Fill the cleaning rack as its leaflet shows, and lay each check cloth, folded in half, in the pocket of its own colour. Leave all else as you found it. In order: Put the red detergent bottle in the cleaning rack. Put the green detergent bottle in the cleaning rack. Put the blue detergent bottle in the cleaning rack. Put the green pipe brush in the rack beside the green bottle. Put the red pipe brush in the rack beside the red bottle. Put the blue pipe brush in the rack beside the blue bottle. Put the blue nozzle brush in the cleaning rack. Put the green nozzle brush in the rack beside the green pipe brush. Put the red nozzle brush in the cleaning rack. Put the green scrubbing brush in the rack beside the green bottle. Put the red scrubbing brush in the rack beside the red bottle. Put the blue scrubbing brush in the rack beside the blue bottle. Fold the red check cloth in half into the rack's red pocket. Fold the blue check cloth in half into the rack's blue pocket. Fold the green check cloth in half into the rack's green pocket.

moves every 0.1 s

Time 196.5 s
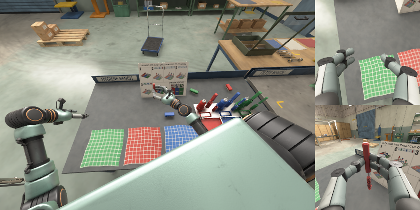C556 R498628366429505571571500571009t500486645i512512647m488513646e579627256 L389635324509585552598500482062t500540645i512462646m488461646e410621227 E475556

hold
hold
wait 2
R499499498
hold
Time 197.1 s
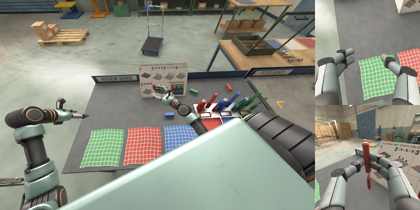C556 R498628366429505571571500571009t500486645i512512647m488513646e579627256 L389635324509585552598500482062t500540645i512462646m488461646e409621227 E475556

hold
hold
B499498498
B497490491
B494478482
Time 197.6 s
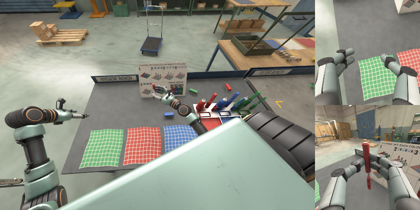C556 R498628366429505571571500571009t500486645i512512647m488513646e580627256 L389636324510585552598500482062t500540645i512462646m488461646e411621227 E475556

B490465473
B487455464
B484446457
B482442453
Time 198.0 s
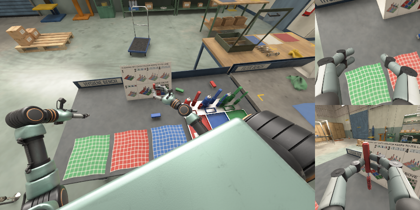C556 R498628366429505571571500571009t500486645i512512647m488513646e580626255 L390635324509585552598500482062t500540645i512462646m488461646e410621227 E475556

B480437449
B480437448
B481440451
B482442452
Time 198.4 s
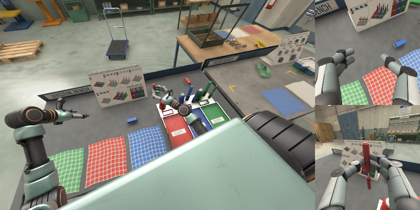C556 R498628365429505570571500571009t500486645i512512647m488513646e579627255 L389635324509585552598500482062t500540645i512462646m488461646e409621227 E475556

B484450458
B486456464
B490467473
B494479482
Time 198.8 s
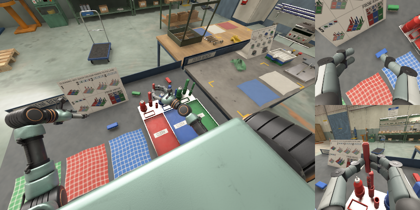C556 R497628366429505570570500571009t500486645i512512647m488513646e577627255 L388635324509585552598501482062t500540645i512462646m488461646e407621227 E475556

B497490491
hold
hold
hold
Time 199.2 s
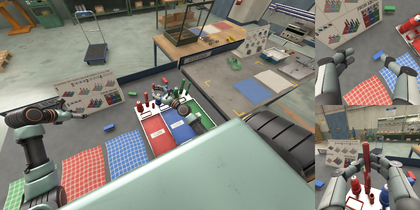C556 R498628366429505570571500571009t500486645i512512647m488513646e579627256 L388636324509585552598500482062t500540645i512462646m488461646e410620227 E475556

hold
hold
hold
hold
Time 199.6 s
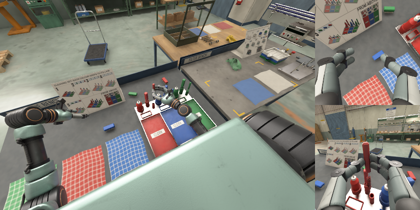C556 R498628366429505571571500571009t500486645i512512647m488513646e578627255 L389635324509585552598500482062t500540645i512462646m488461646e409621227 E475556

hold
hold
hold
E505499
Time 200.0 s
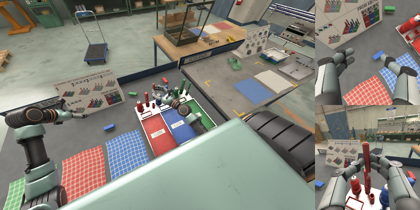C556 R498628366429505571571500571009t500486645i512512647m488513646e579627255 L389635324509585552598500482062t500540645i512462646m488461646e410621227 E475556

E522496
E543493
E554491
E544493
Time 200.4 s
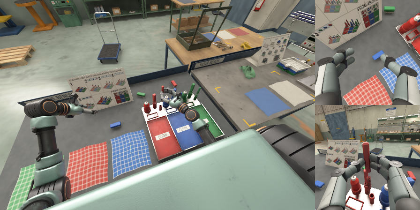C555 R516628365440505580580500561009t500486645i512512647m488513646e581627244 L402636338516585550595500469062t500540645i512462646m488461646e410621240 E483555

hold
hold
hold
hold
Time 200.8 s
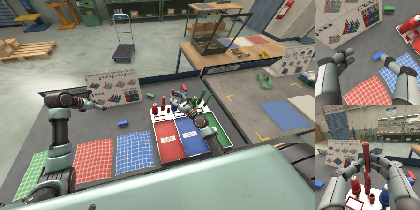C554 R528628363447505585585500553009t500486645i512512647m488513646e582627237 L412636347521585549592500461062t500540645i512462646m488461646e411621247 E488554

hold
hold
R500504501
R500509503
R499514506500500501500
